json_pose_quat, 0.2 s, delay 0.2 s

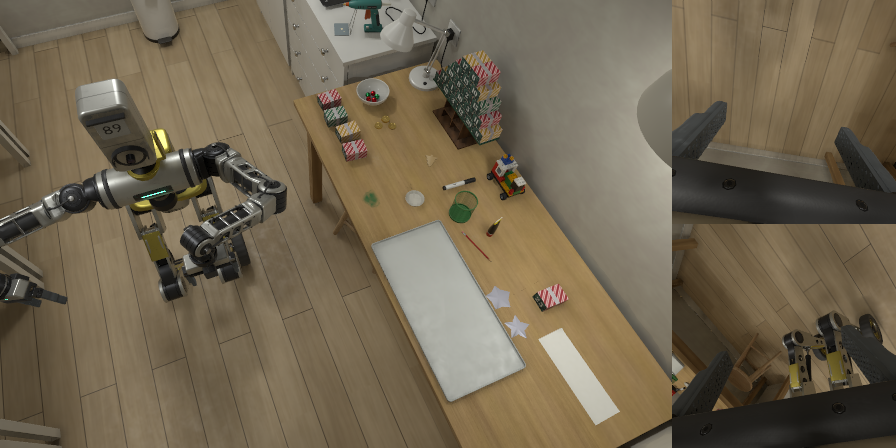R 351 -340 219, 15 46 -88, -39 -79 -48, 110. L 449 117 257, 0 0 -100, 0 100 0, 110. Base. Camera 1023 238 1454, -44 19 -88, 35 94 2
{"right": {"position": [0.351, -0.340, 0.219], "rotation": [0.248, -0.945, 0.211, -0.022], "gripper": 0.110}, "left": {"position": [0.449, 0.117, 0.257], "rotation": [0.000, 0.000, 1.000, 0.000], "gripper": 0.110}, "base": [0.000, 0.000, 0.000]}

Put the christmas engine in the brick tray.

{"right": {"position": [0.353, -0.339, 0.217], "rotation": [0.248, -0.946, 0.207, -0.020]}, "left": {"position": [0.450, 0.118, 0.256]}, "base": [0.039, 0.002, 0.082]}
